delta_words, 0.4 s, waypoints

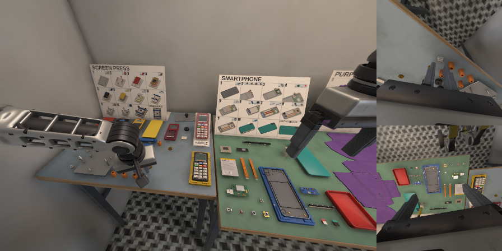R 269 190 171, 0 100 0, -100 0 -3, 110. L -163 400 262, -7 97 23, -95 0 -31, 19. Base. Camera 440, 0 60 80, 100 0 0

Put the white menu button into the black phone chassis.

R right 0 L down 22 near 1 tipaway 0 B500500500
